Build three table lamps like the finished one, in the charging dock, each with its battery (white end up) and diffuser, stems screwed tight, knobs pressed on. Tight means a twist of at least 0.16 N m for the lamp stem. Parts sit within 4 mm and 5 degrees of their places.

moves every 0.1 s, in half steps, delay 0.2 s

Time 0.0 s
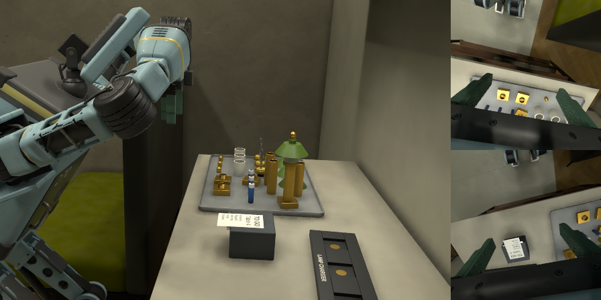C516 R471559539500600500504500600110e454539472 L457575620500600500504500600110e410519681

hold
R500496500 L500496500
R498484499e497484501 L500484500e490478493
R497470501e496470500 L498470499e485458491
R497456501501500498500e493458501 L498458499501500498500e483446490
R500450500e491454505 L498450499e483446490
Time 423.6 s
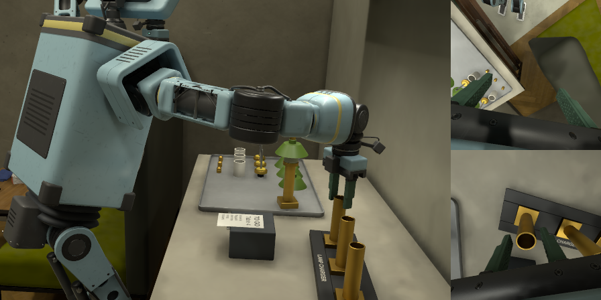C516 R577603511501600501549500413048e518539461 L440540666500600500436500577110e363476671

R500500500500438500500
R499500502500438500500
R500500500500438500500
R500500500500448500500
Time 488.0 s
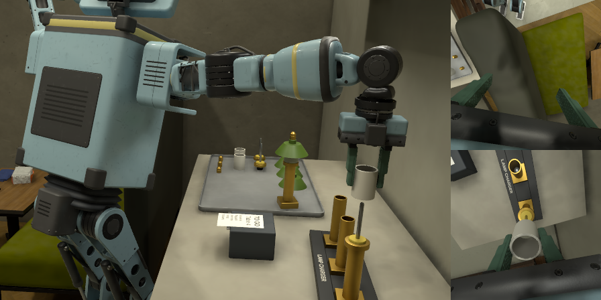C516 R569567449500600500599500489042e504524489 L407540698500600500416500554110e333475678

R500524500
R499532502
R499540502
R500546500e494530493
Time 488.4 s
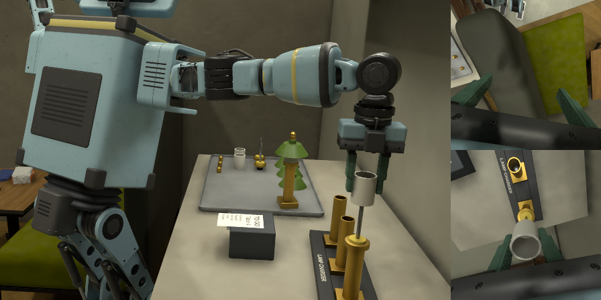C516 R569572449500600500599500489042e503526488 L407540698500600500416500554110e333475678

R500544500
R502540501
R501534498497500501500
R503528499
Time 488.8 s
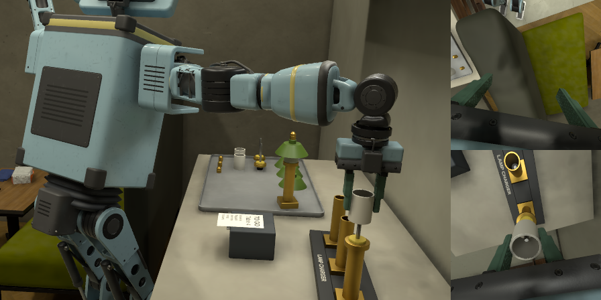C516 R569582449500600500599500489042e502532487 L407540698500600500416500554110e333475678

R500520500500500500500
R498514499
hold
hold
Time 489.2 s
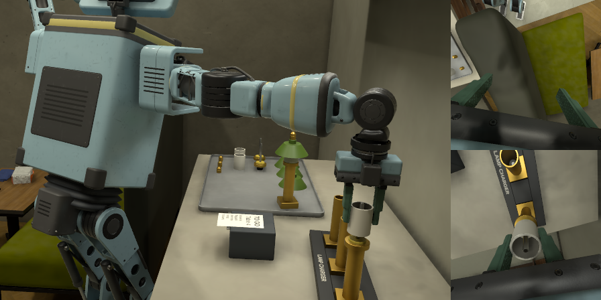C516 R569587449500600500599500489042e502534487 L407540698500600500416500554110e333475678

hold
R500500500
R500504500
hold
R501504498
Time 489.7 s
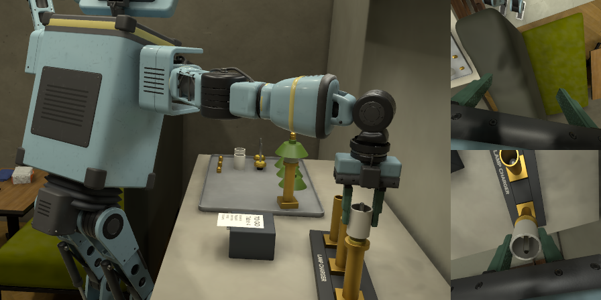C516 R569587449500600500599500489042e502534487 L407540698500600500416500554110e333475678

R500506500
R500506500
R500504500
R500504500
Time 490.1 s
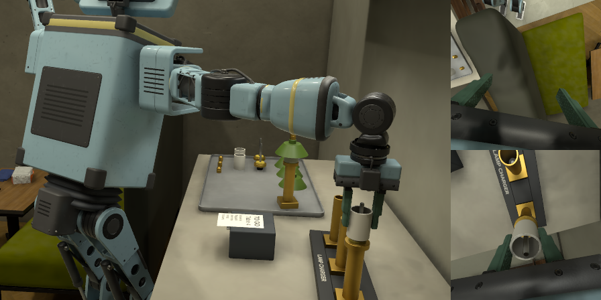C516 R569588449500600500599500489042e502534487 L407540698500600500416500554110e333475678

R500504500
R500504500
R500504500
R500506500
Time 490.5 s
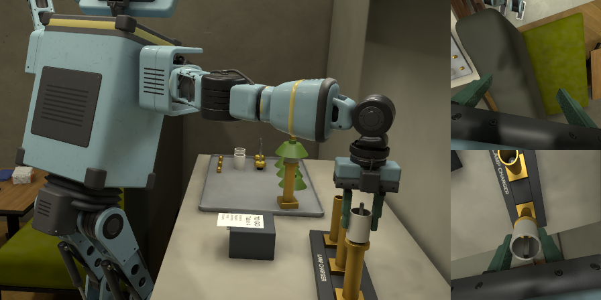C516 R569589449500600500599500489042e502535487 L407540698500600500416500554110e333475678

R500506500
R500504500
R500504500
R500504500
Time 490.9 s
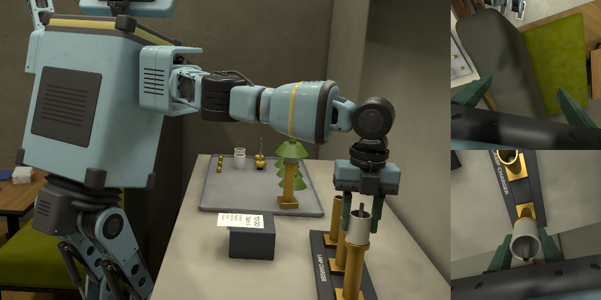C516 R569590449500600500599500489042e502535487 L407540698500600500416500554110e333475678

R500506500
R500500500
hold
hold
hold
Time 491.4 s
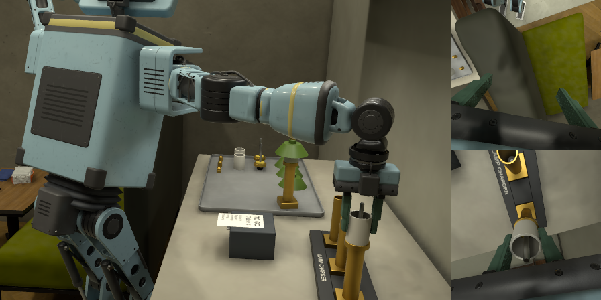C516 R569591449500600500599500489042e502535487 L407540698500600500416500554110e333475678

hold
hold
hold
R500502500
R500504500
R500506500
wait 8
R501500498500500500515
R501500498500500500514
hold
hold
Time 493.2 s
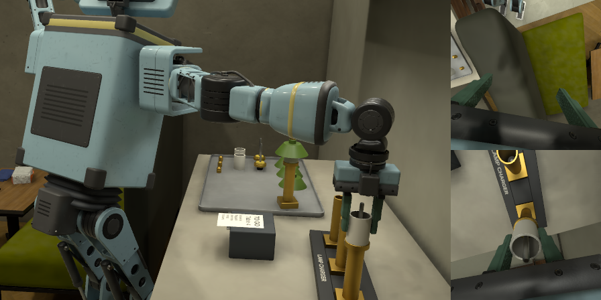C516 R569591449500600500599500489055e502535487 L407540698500600500416500554110e333475678

hold
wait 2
R500492500
R499480502
R501468503
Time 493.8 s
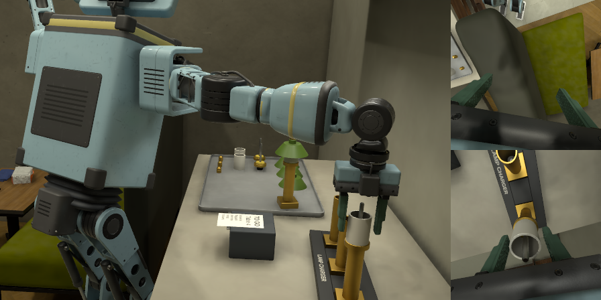C516 R570590449500600500599500489056e502535487 L407540698500600500416500554110e333475678

R502462501
R502456501
R500454500
R500458500
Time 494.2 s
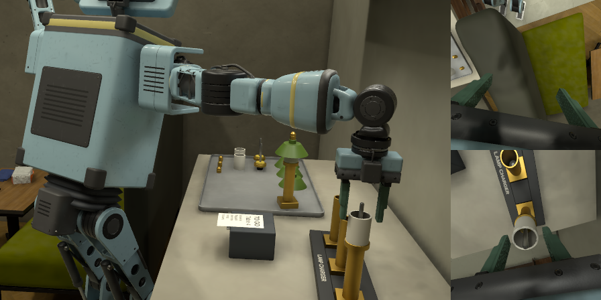C516 R570582449500600500599500489056e503531487 L407540698500600500416500554110e333475678

R499466502
R502476501
R500484500
R500492500
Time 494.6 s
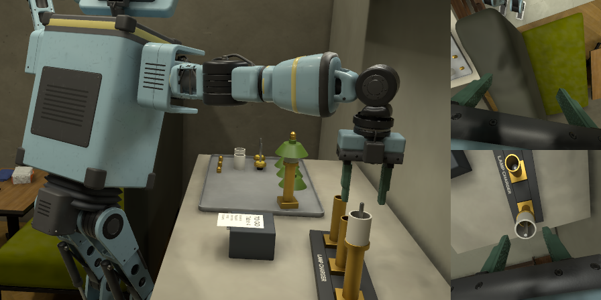C516 R570574449500600500599500489056e503527488 L407540698500600500416500554110e333475678

hold
hold
hold
R502500514500498500500
R504500529500494500503
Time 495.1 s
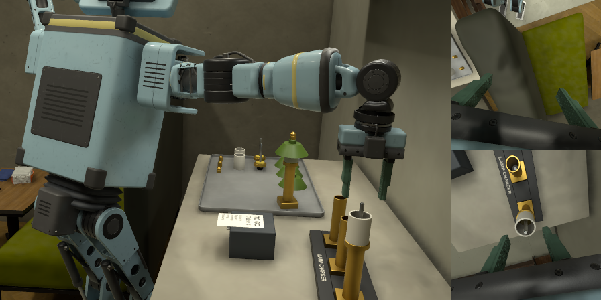C516 R570573449500600500599500489056e504526488 L407540698500600500416500554110e333475678

R506500545500492500500
R508498559502490501496e482506492
R509498575502488501500
R510498588500486500496
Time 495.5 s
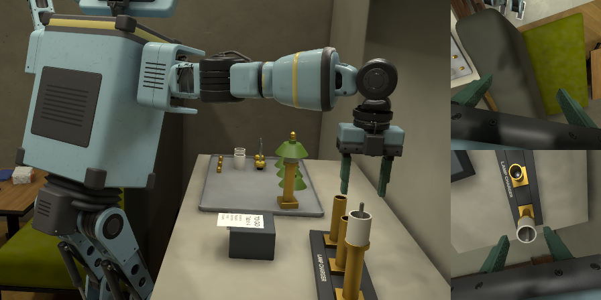C516 R571573456500600500600500493059e500526487 L407540698500600500416500554110e333475678

R510498597500484500500
R510498602500482500500
R511500604502482501500e504506502
R513500610502482501500
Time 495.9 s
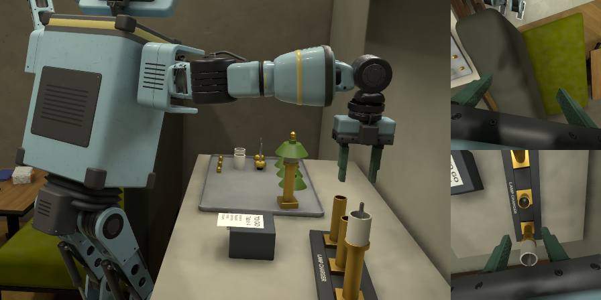C516 R573573476500600499600500504051e497526486 L407540698500600500416500554110e333475678

R516500609503484499500
R517500607503484499496e528502511
R515500606502482501500
R512500607500482500500
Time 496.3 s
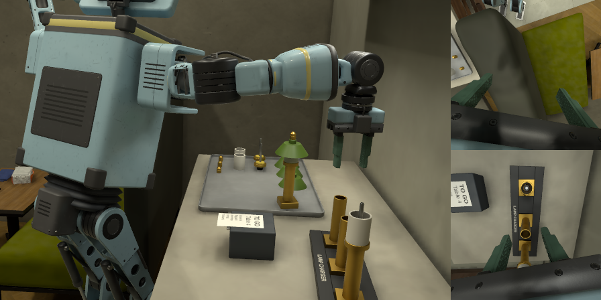C516 R576573499500600500599500517051e501526487 L407540698500600500416500554110e333475678

R511498604500484500500e541504517
R508498605502482501497
R510502606502482501507
R509504608500482500500
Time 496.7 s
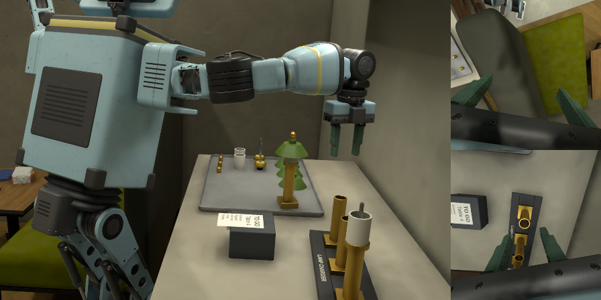C516 R578572522500600500595500530044e509527491 L407540698500600500416500554110e333475678

R510504606500484500500e555510534
R510506606500482500497
R509506604502482501500
R507504603502484501500
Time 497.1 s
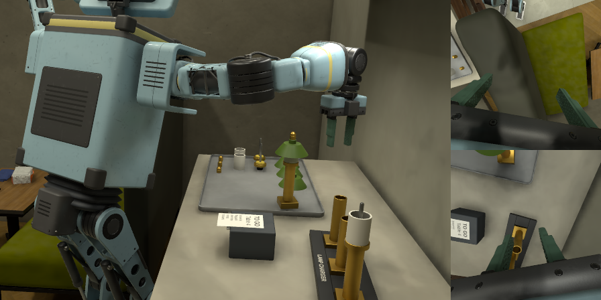C516 R580573545500600500591500542044e522528499 L407540698500600500416500554110e333475679

R506502602501484498500
R505502604501482498497
R505504604500482500507
R503504603500484500500
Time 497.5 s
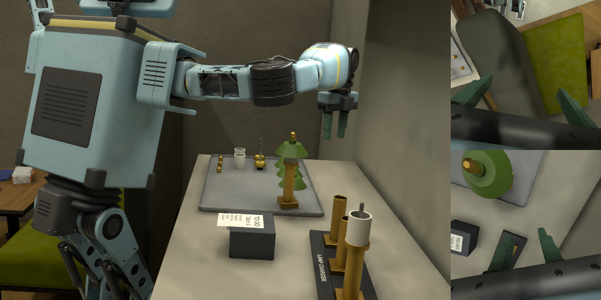C516 R581574567500600500585500553038e534531510 L407540698500600500416500554110e333475678

R504502592500486500500
R505498579500486500500
R505498566500488500500
R503500554501492498503
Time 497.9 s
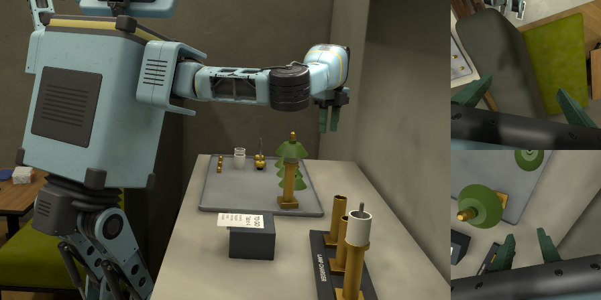C516 R582575588500600500578500563038e544535525 L407540698500600500416500554110e333475678

R503502541503494499500
R502500529502496501496
R500500515500498500500
R500500504
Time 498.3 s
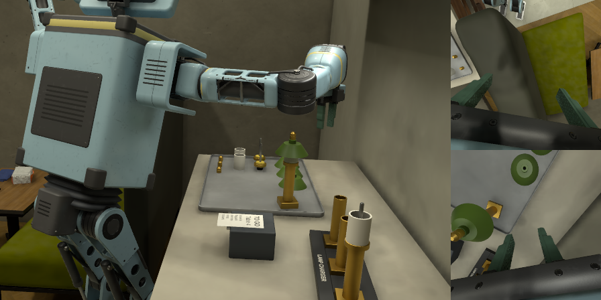C516 R583575599500600501574500567041e548538533 L407540698500600500416500554110e333475678

hold
hold
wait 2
R500502500500500500503
R498504504500498500500e500492500
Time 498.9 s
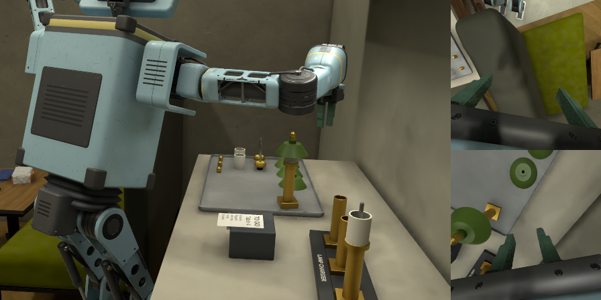C516 R583575600500600500573500568037e548538534 L407540698500600500416500554110e333475678

R496508509502494501496
R494512517502492501500
R489524524501490503500
R487524532501486503500e506500516
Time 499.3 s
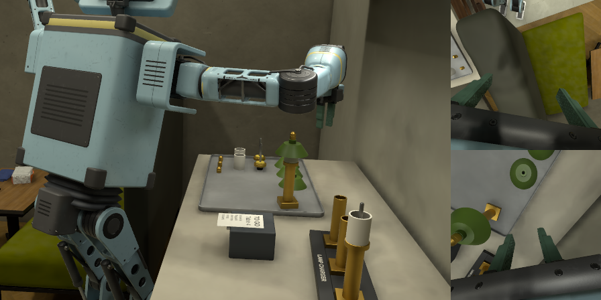C516 R582576602500600501572499570036e549537534 L407540698500600500416500554110e333474678

R486528535502482501500
R484530539504482502500e507498519
R479538541503480503500
R477536545504478502500e509494524
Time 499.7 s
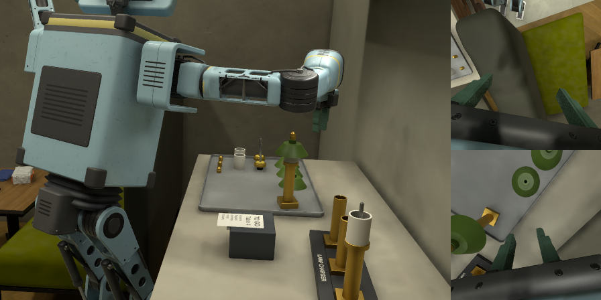C516 R579581608498600502563500577036e550537538 L407540698500600500416500554110e333474678

R474538541502476501500
R474538541502474501500e508490526
R473540538502474501500e507486528
R474538537502476501500e507484528
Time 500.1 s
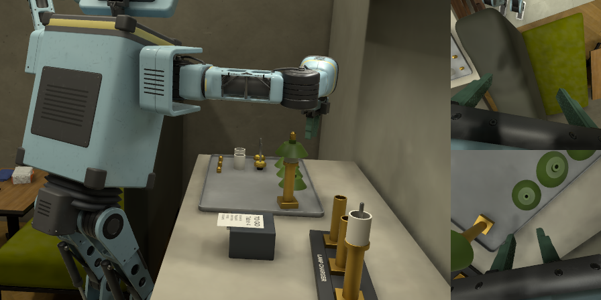C516 R574590618496600503549499587036e552536544 L407540698500600500416500554110e333475678

R475538530502476501500e505484527
R477538525500476500500e503484526
R482532520501476498500e502478523
R485536513499478497500e502478523
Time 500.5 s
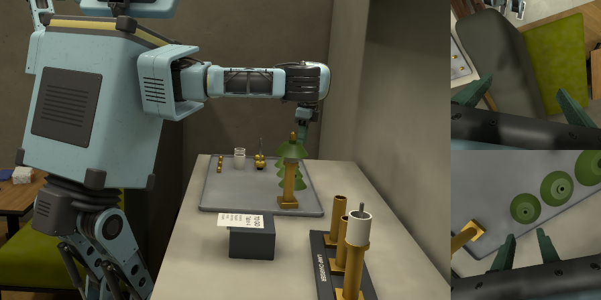C516 R569598625495600503532499595036e553533550 L407540698500600500416500554110e333475678

R490530508499482497500e501480521
R493522506501484498500e501476518
R496524500499484497500e500478515
R499520497499486497500e499482511
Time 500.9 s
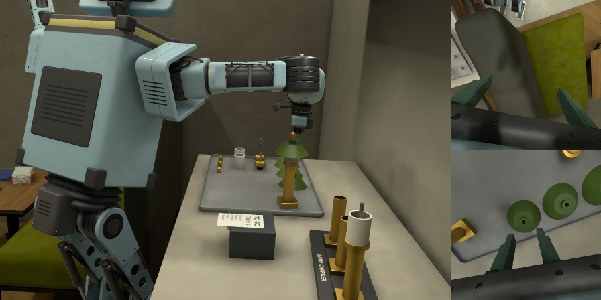C516 R566605628497600502517499598036e553528554 L407540698500600500416500554110e333475678

R502512496499488497500e498480508
R502516492497492497500e498484508
R503508495499494497500e497484505
R503506495499494497500
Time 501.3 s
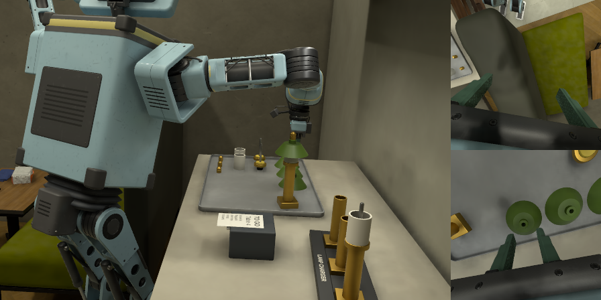C516 R566609627498600500507500600036e553524557 L407540698500600500416500554110e333475679

R502508496e500494504
R501504498
hold
hold
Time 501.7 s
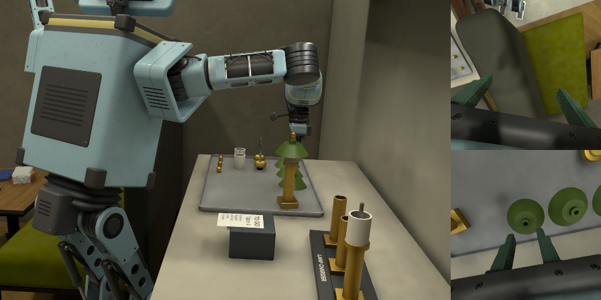C516 R566611626500600500504500600036e553523558 L407541698500600499416500554110e333476679

hold
hold
R500508500500500500503
R500518500
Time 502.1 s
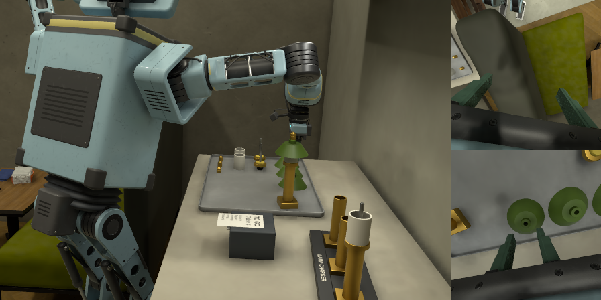C516 R566610626500600500504500600036e553522557 L407540698500600500416500554110e333475678

R498530499500498500496e504522502
R498536499
R499536497500500500497e504532500
R499532502
